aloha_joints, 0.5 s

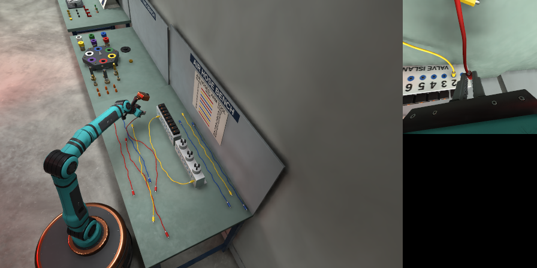R joints -33 6 100 -24 37 36, 751 378 106, 66 13 -74, -19 98 1, 12. Base. Camera 204 -811 1450, 45 45 -77, 78 -62 9
[-0.570, 0.097, 1.743, -0.416, 0.642, 0.637, 0.11, 0.000, 0.000, 0.000]

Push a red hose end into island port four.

[-0.515, 0.118, 1.761, -0.666, 0.775, 1.071, 0.00, 0.000, 0.000, 0.000]
